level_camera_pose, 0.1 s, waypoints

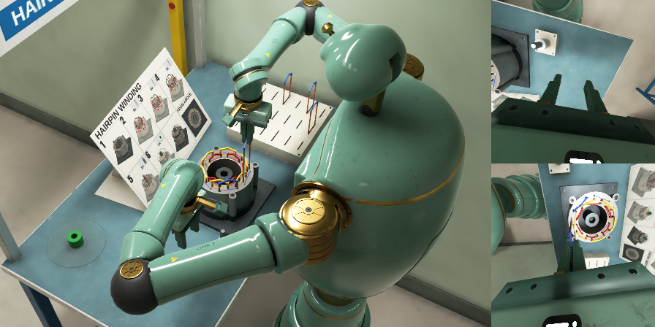R 23 1050 1031, 0 100 1, -95 0 33, 2. L -116 1113 770, 1 100 0, -49 0 -87, 44. Base. Camera 1334, 1 74 67, 100 -2 0
R506762508500600501405500533002 L471778442501600500451500413044 B500500500

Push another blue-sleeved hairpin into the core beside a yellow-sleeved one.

R507763508500600501405500533000 L471778443500600500451500413044
